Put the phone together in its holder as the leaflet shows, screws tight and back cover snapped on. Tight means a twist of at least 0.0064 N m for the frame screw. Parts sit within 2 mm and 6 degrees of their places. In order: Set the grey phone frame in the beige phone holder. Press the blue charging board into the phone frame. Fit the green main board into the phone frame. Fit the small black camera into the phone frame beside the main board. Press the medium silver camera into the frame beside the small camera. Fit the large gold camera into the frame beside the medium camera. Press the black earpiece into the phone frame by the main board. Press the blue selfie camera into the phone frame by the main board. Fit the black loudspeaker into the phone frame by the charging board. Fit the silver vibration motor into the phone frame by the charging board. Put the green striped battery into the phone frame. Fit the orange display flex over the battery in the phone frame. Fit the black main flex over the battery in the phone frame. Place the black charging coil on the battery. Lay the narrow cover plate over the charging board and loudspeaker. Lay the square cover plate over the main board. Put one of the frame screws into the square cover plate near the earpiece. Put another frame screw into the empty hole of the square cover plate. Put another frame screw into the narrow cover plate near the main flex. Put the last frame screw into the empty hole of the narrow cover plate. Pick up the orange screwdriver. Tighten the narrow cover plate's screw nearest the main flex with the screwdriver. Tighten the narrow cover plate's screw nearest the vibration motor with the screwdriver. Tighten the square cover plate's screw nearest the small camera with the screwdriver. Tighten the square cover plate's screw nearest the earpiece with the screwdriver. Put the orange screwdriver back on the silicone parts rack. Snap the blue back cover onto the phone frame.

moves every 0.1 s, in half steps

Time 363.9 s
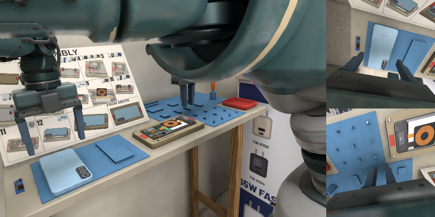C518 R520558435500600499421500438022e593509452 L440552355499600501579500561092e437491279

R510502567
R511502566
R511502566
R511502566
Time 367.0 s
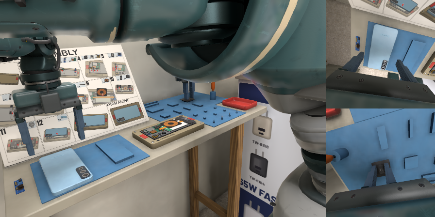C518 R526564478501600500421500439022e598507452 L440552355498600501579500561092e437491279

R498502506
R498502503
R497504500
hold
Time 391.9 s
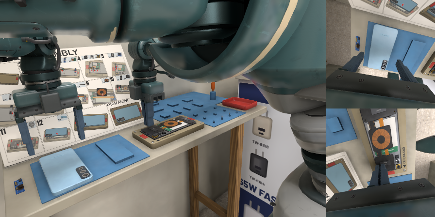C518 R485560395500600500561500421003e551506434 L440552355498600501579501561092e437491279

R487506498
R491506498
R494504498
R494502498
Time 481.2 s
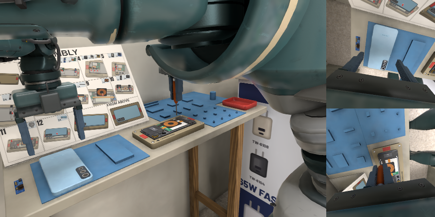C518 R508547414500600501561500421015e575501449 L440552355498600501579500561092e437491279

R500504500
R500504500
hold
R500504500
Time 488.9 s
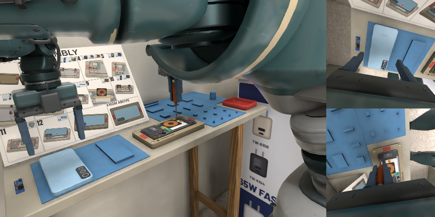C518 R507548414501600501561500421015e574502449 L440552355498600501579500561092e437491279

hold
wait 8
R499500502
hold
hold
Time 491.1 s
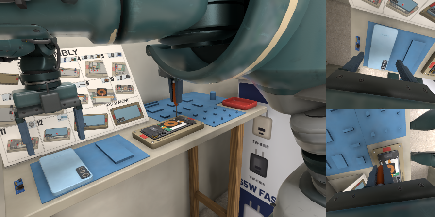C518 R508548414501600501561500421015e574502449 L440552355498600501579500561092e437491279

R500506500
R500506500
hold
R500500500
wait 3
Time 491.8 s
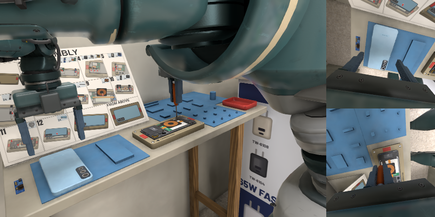C518 R508549414501600501561500421015e574502449 L440552355498600501579500561092e437491279

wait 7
R500502500
R500504500
R500506500
R500506500500504500500
R500504500500510500500
R500504500500514500500
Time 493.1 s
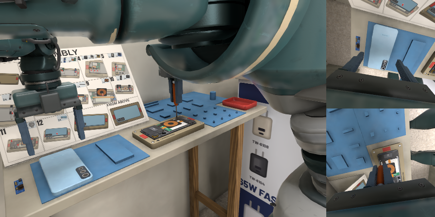C518 R508549414501600501559500420015e574502449 L440552354498600501579500561092e437491279

R500504500500516500500
R500504500500518500500
R500504500500518500500
R500506500500518500500
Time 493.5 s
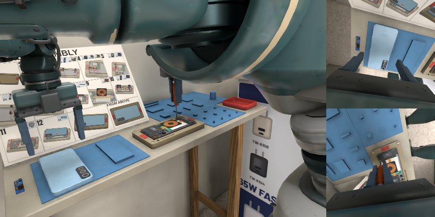C518 R508549414501600501548500412015e574503449 L440552354498600501579500561092e437491279

R500504500500516500500
R500504500500516500500
R500504500500518500500
R500504500500518500500
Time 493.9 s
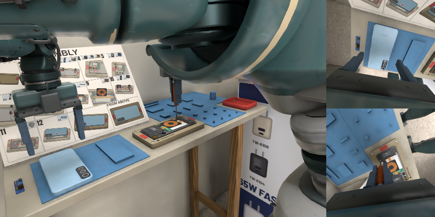C518 R508549414501600501537500407015e574503449 L440552354498600501579500561092e437491279

R500506500500516500500
R500504500500516500500
R500504500498518499500
R500506500498518499500
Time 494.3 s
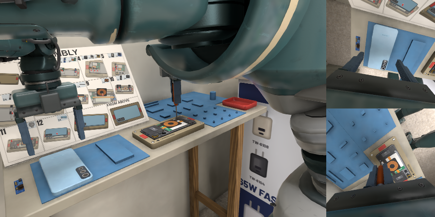C518 R508549414501600501527500404015e574503449 L440552354498600501579500561092e437491279

R500504500500516500500
R500504500500516500500
R500504500500518500500
R500506500500518500500
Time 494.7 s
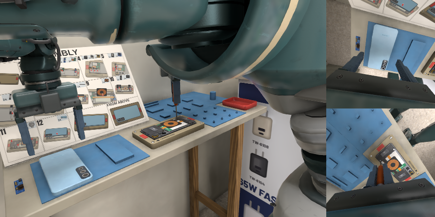C518 R508549414502600500513500401015e574504448 L440552354498600501579500561092e437491279

R500504500500516500500
R500504500500516500500
R500504500500518500500
R500504500500518500500
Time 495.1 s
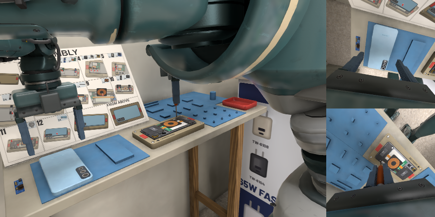C518 R508549414501600500501500400015e574504448 L440552354498600501579500561092e437491279

R500504500500516500500
R500504500500516500500
R500504500500518500500
R500504500500518500500
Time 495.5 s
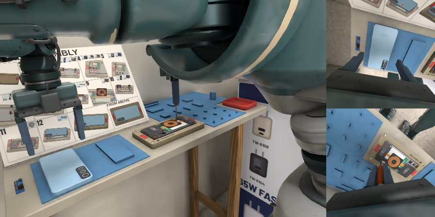C518 R508549415501600500489500401015e574504448 L440552354498600501579500561092e437491279

R501504498500516500500
R503504500500516500500
R502504501498518499500
R500506500500518497500
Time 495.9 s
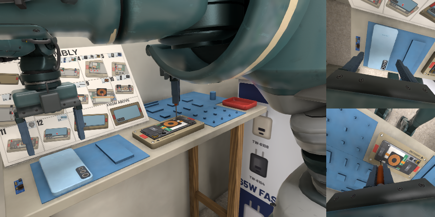C518 R508549415501600499477499403015e575505448 L440552354498600501579500561092e437491279

R500504500500516497500
R503504500500516500500
R503506500500518500500
R503506500500518500500
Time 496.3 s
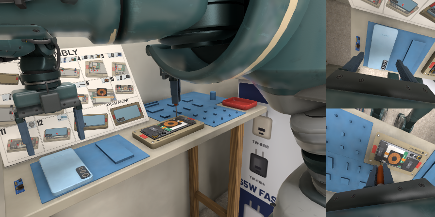C518 R508549415501600499466499406015e575505448 L440552355498600501579500561092e437491279

R500504500500518497500
R500506500500516497500
R500506500500516497500
R503504500500518500500
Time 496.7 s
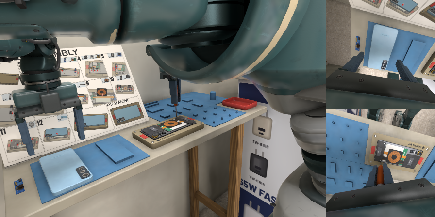C518 R508549415501600499455500411015e574506448 L440552354498600501579500561092e437491279

R503504500500518500500
R502504501498516499500
R502504501498516499500
R500506500500518497500
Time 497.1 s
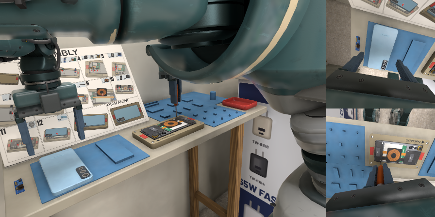C518 R508549415501600498445499416015e575506448 L440552354498600501579500561092e437491279

R501504498501518498500
R501504498501516498500
R502506501498516499500
R502504501498518499500
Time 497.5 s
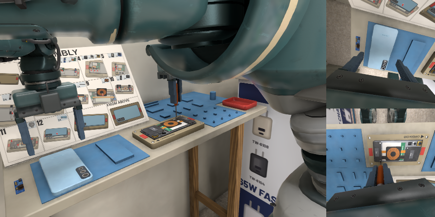C518 R508549415501600499436500424015e575506448 L440552355498600501579500561092e437491279

R503504500500518500500
R503506500500516500500
R503506500498516499500
R501504498500518497500
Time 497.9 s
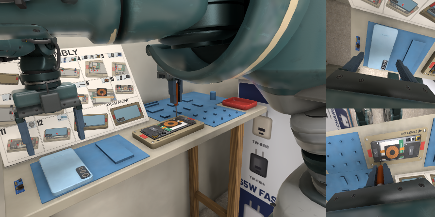C518 R509549415500600498427499432015e575507448 L440552354498600501579500561092e437491279

R501504498500518497500
R501506498500516497500
R503506500498516499500
R503506500498518499500
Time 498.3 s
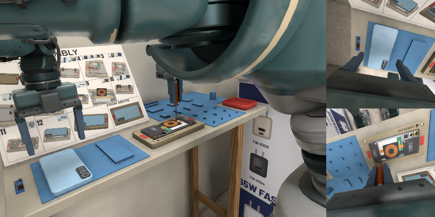C518 R509549415500600498418499443015e575507448 L440552354498600501579500561092e437491279

R503504500498518499500
R501504498500516497500
R501506498500516497500
R503506500498518499500
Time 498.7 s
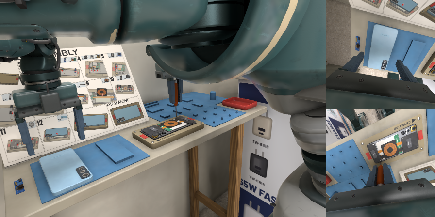C518 R509549415500600498412499453015e575508448 L440552354498600501579500561092e437491279

R503504500498518499500
R503504500498516499500
R502504497501516498500
R501504498501516498500
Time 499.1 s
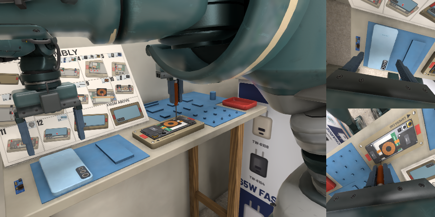C518 R509549415499600498406499465015e575508448 L440552355499600501579500561092e437491279

R503506500498516499500
R501504498498518499500
R503504500498518499500
R501506498500516497500
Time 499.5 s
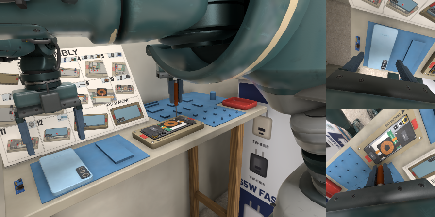C518 R509549415499600498403499476015e575509448 L440552355498600501579500561092e437491279

R503506500498516499500
R503504500498516499500
R503504500498518499500
R501506498500518497500
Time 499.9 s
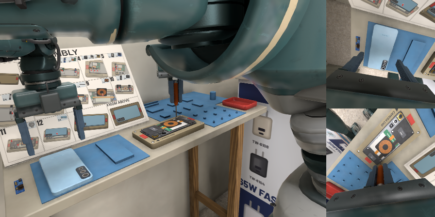C518 R509549415498600498401498486015e576509448 L440552355498600501579500561092e437491279

R501506498500516497500
R501506498500512497500
hold
R501506498498502499500
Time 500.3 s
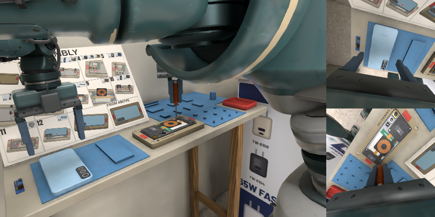C518 R509549415499600498400499497015e575509447 L440552355498600501579500561092e437491279

hold
hold
R500498500500500500500
R500496500
R500494500e500490503
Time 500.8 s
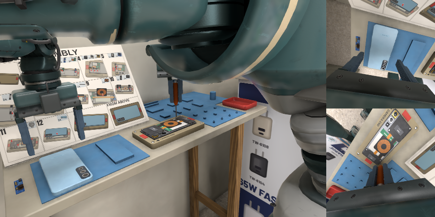C518 R509548415499600498400499497015e575509447 L440552355499600501579500561092e437491279

R500494500
hold
hold
hold
hold
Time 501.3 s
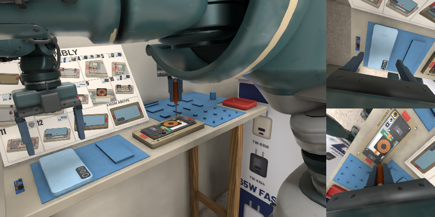C518 R509548415499600498400499497015e575508448 L440552355498600501579500561092e437491279

R500500500500480500500e504480505
R500500500500446500500
R500498500500420500500
R501500498500412500500
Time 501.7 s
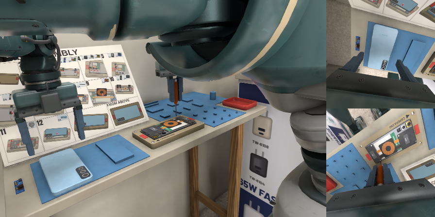C518 R509547415500600498410499456015e575505448 L440552355499600501579501561092e437491279

R500498500500412500500
R502500501500412500500
R500500500500412500500
R500500500500412500500
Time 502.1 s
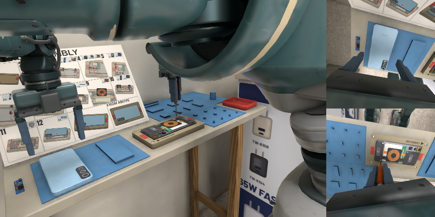C518 R508547415501600498455499411015e575503449 L440552355499600501579501561092e437491279

R500500500500412500500
R500500500500410500500
R501500498500410500500
R502500501500410500500
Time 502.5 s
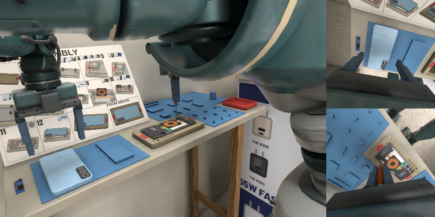C518 R508547414502600500519499402015e574501449 L440552355498600501579500561092e437491279

R502500501500410500500
R500498500500412500500
R500500500500410500500
R500500500500410500500
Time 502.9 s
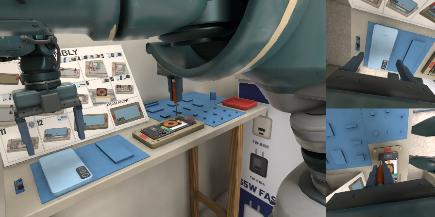C518 R508547413502600501575499434015e574499449 L440552355498600501579500561092e437491279

R500500500500432500500
R500498500500466500500
hold
hold
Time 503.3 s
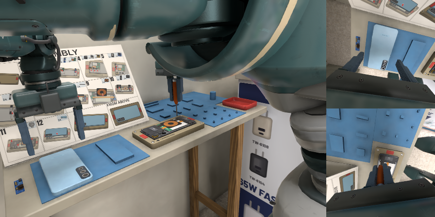C518 R508547413502600502588499453015e574499449 L440552355498600501579500561092e437491279

hold
hold
hold
R499500502
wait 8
R500502500
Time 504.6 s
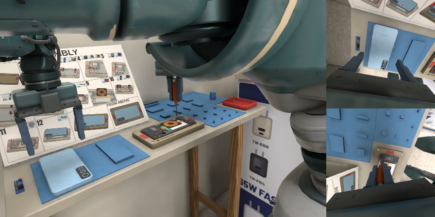C518 R508547413502600502588499452015e574499449 L440552355498600501579500561092e437491279

R500504500
R500506500
R500506500
R500506500
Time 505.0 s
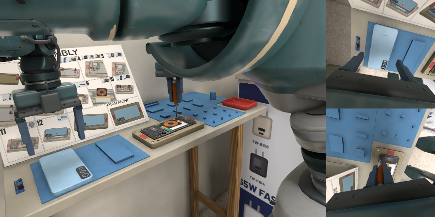C518 R508548413502600502588499452015e574499449 L440552355498600501579500561092e437491279

R500504500
R500504500
R500506500
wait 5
R500504500
hold
hold
hold
hold
R500498500
R500496500
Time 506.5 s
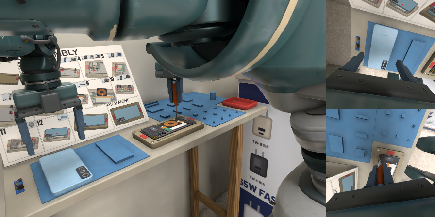C518 R508549413502600502588499452015e574499449 L440552354498600501579500561092e437491279

R500494500
R500494500502500501500
hold
R500498500
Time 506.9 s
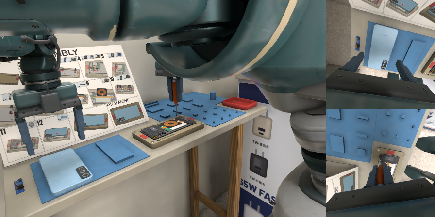C518 R508548413501600502588500452015e574499449 L440552355498600501579500561092e437491279

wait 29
R499502502
R499504502
R500506500
R500506500
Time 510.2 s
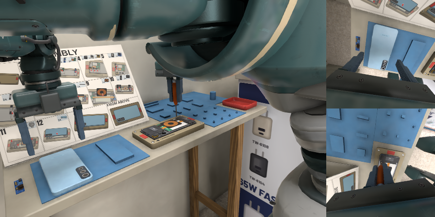C518 R507548414501600502588500452015e574499449 L440552355498600501579500561092e437491279

R500506500
R500506500
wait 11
R500498500
R500496500
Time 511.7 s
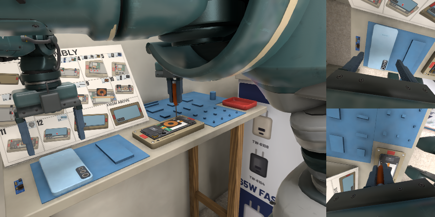C518 R507549413501600502588500452015e574499449 L440552354498600501579500561092e437491279

R500494500
R500494500
R500494500
hold
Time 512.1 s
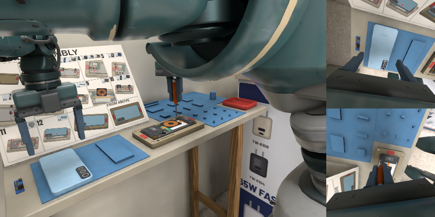C518 R507547413501600502588500452015e574499449 L440552355498600501579500561092e437491279

hold
hold
R499500502500516500500
R500500500500544500500
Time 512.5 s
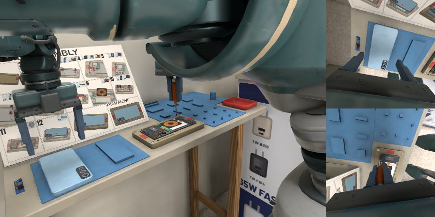C518 R507547414502600502584500445015e574499449 L440552355498600501579500561092e437491279

R500500500499564502500
R500500500499570502500
R500500500500554500500
R500500500501526498500
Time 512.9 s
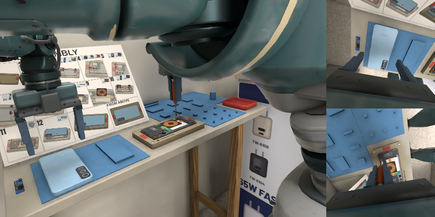C518 R507547414502600501553500415015e574500449 L440552355498600501579501561092e437491279

hold
R500500500500500500500
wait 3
R501500498
hold
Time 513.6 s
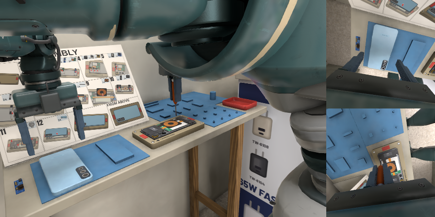C518 R507547414502600501553500415015e574500449 L440552355498600501579500561092e437491279

R503500500
hold
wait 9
R498500499
hold
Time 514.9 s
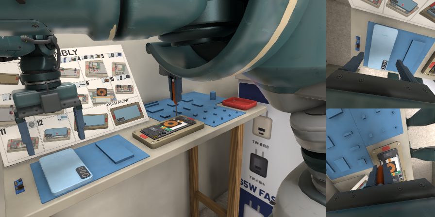C518 R508547414502600501553500415015e574500449 L440552355498600501579500561092e437491279

hold
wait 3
R500502500
R500504500
R502506501
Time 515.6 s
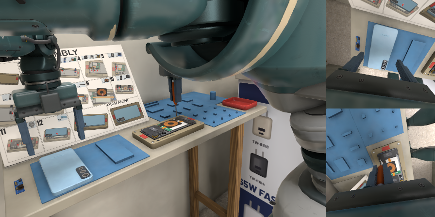C518 R507548414502600501553500415015e574500449 L440552355498600501579500561092e437491279

R500506500
R500506500
R500504500
R500506500
hold
